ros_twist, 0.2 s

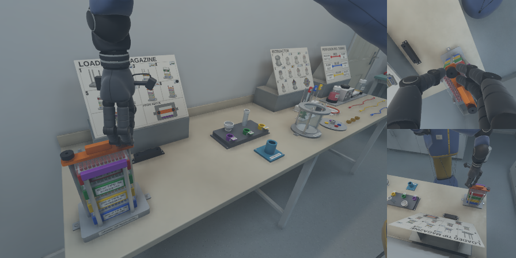R 802 81 265, 1 1 -100, -54 84 0, 22, tips 0 -24 177, 15 19 177, -15 22 178. Base. Camera 433 357 542, 44 -74 -50, -85 -53 4

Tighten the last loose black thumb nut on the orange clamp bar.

twist: {linear: {x: 0.003, y: -0.001, z: 0.036}, angular: {x: 0.00, y: 0.00, z: 0.00}}
gripper: {position: 0.033}
thumb: {thumb_x: 0.000, thumb_y: -0.036, thumb_z: 0.001}
index: {index_x: 0.000, index_y: 0.028, index_z: 0.000}
middle: {middle_x: 0.000, middle_y: 0.023, middle_z: 0.000}
cmd_vel: {linear: {x: 0.000, y: 0.000}, angular: {z: 0.00}}
